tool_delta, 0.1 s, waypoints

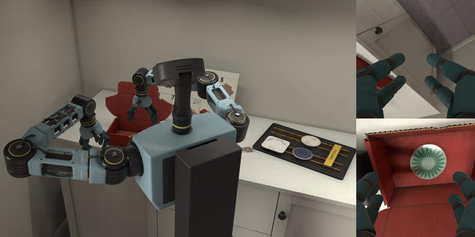R -155 936 1554, -1 100 1, -97 -1 26, 100, tips 18 -58 131, 19 58 131, -19 58 131, -19 -58 131. L -313 885 1252, 8 97 21, -87 17 -47, 28, tips 19 22 131, 19 -22 131, -19 -23 131, -19 22 131. Base. Camera 1056, 1 51 86, 100 -1 0

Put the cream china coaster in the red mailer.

R488379489501501533499t500499500i500500500m500500500r500500500 L500499500500500500499t500501500i500500500m500501499r500500500 B500500501
